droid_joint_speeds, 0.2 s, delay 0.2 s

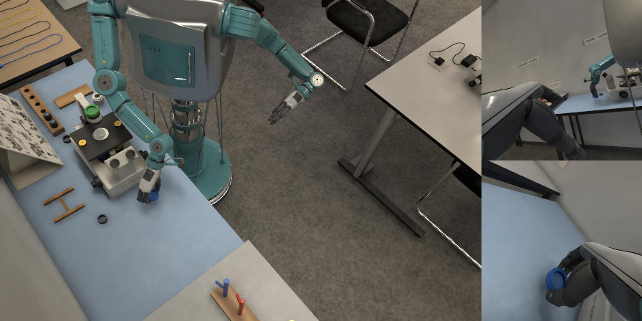R joints 51 -9 -91 50 13 -71 99, 480 39 52, 0 0 -100, 95 -31 0, 41, tips 15 16 124, 21 73 125, 4 72 125. L joints -46 4 59 82 124 -94 -88, 45 399 150, 46 -58 -67, -83 -1 -55, 96, tips 15 12 123, 21 -106 124, 4 -106 125. Torso joints 421. Base. Camera 1142 481 1471, -54 -10 -84, -26 96 6

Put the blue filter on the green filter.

[0.32, 0.16, 0.06, 0.78, 0.23, -0.28, -0.42, 0.73, 0.000, 0.000, 0.000, 0.000, 0.000, 0.000, 0.000, 0.000, 0.000, 0.02, 0.01, -0.01, -0.04, -0.01, -0.01, -0.03, 0.00, 0.000, 0.000, 0.000, 0.000, 0.000, 0.000, 0.000, 0.000, 0.000, 0.009, 0.000, 0.000, 0.00]
